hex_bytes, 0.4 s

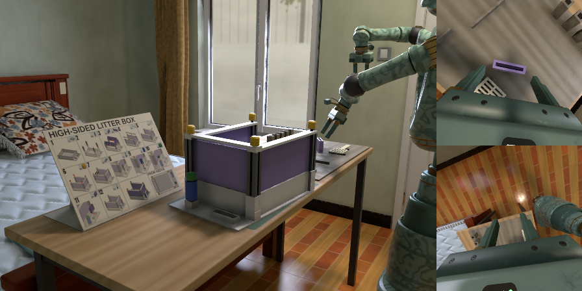R 749 131 2117, 11 98 14, 77 0 -64, 45. L 515 389 1871, -50 87 2, 4 0 100, 98. Base. Camera 1265, 0 23 97, 100 0 0

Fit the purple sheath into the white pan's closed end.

8008008008008008009688218019D880B7FE800155800800800
